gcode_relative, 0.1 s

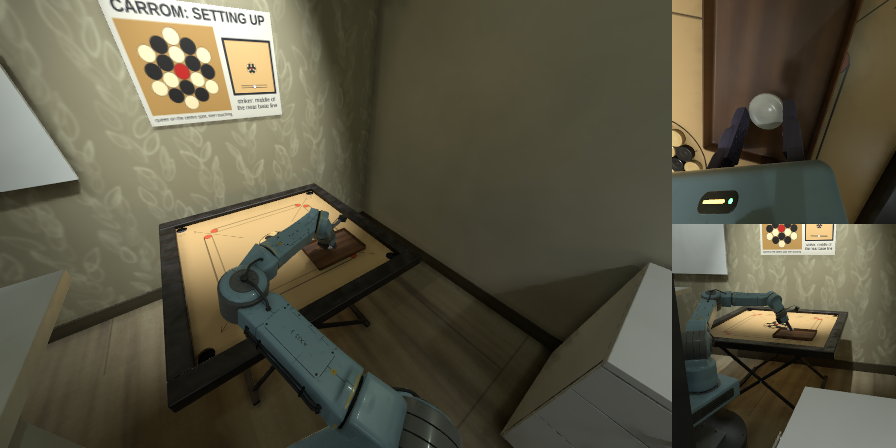R 673 -90 552, 29 -41 -86, -81 -58 0, 40. Base. Camera 23 152 1127, 77 -30 -56, -36 -93 0

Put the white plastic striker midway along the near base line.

G91 G1 X-12.6 Y17.0 Z0.5 A0.0 B0.0 C0.0 S34.2
